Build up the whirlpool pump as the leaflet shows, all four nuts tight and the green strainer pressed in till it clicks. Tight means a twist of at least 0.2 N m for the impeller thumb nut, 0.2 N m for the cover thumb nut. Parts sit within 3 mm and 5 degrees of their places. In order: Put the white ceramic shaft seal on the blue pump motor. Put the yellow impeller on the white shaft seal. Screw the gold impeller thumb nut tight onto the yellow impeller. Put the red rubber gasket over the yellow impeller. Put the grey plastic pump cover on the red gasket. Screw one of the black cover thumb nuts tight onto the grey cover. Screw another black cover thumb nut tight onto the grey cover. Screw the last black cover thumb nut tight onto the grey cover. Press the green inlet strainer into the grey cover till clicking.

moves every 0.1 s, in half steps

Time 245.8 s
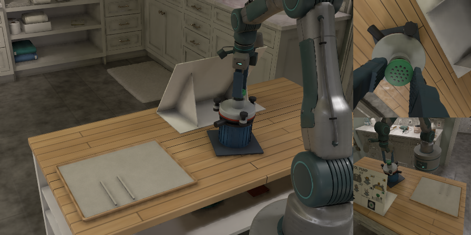C528 R556645577505599513534486593043e573542484

hold
hold
R502502498
R502508500
R500512500
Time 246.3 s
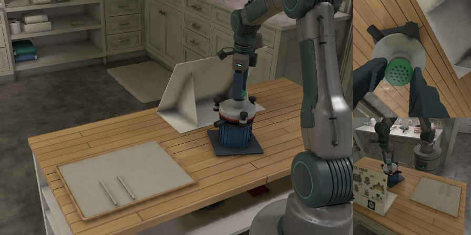C528 R556645577505599513534486593043e573542484

R500516500
R499520496
R499524496
R499516496
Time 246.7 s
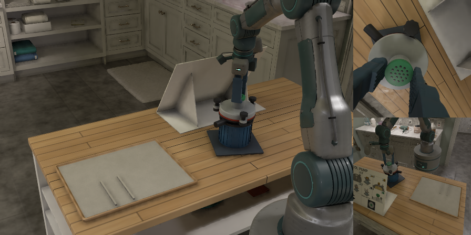C528 R555649577505599513534486593043e572543486

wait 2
R499502496
R499496496
R499494496
hold
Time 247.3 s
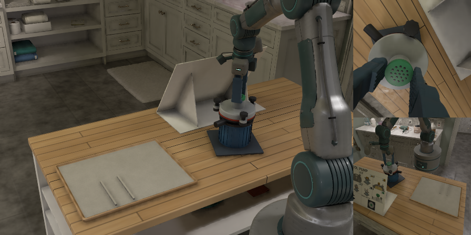C528 R555649577505599513534486593043e572543486

hold
R500496498500500500515
R500498500500500500509
hold
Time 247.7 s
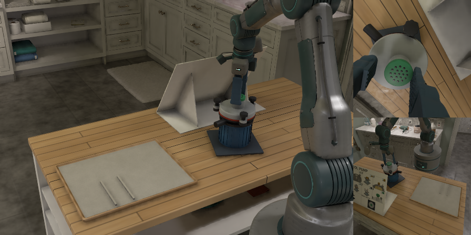C528 R555649577505599513534486593058e572543486

hold
hold
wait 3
R501474496
R500448492500500500538
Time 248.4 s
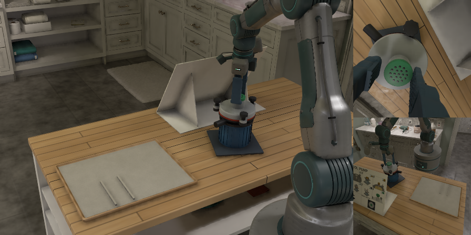C528 R555649577505599513534486593052e572543486

R506424470497500503500
R510420444491500504500
R518426418487500505500
R520438407485500505500
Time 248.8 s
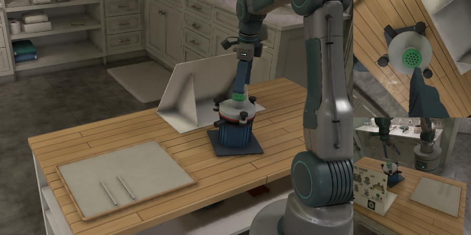C528 R557634568503600508535492593090e575537475

R518454416485500505500
R512466436486500503500
R506482464
hold
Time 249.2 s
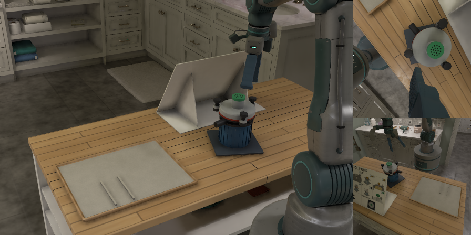C528 R560627555500600500535500594090e578534466

R501498496
hold
hold
hold
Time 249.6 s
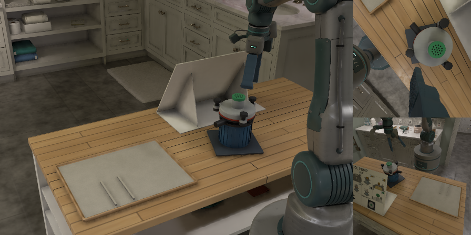C528 R560627555500600500535500594090e578534466

hold
hold
hold
hold
